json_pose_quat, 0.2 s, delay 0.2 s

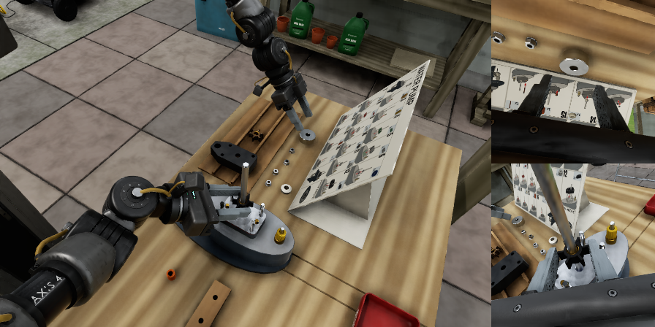R 506 181 951, 69 59 -43, 65 -76 0, 41. L 566 561 868, 61 -11 -78, 17 99 0, 58. Base. Camera 602 -128 1468, -18 61 -77, 94 34 5
{"right": {"position": [0.506, 0.181, 0.951], "rotation": [0.186, -0.793, -0.291, -0.502], "gripper": 0.041}, "left": {"position": [0.566, 0.561, 0.868], "rotation": [0.327, 0.082, 0.941, -0.029], "gripper": 0.058}, "base": [0.000, 0.000, 0.000]}

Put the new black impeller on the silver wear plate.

{"right": {"position": [0.505, 0.181, 0.942], "gripper": 0.031}, "left": {"position": [0.567, 0.561, 0.868]}}
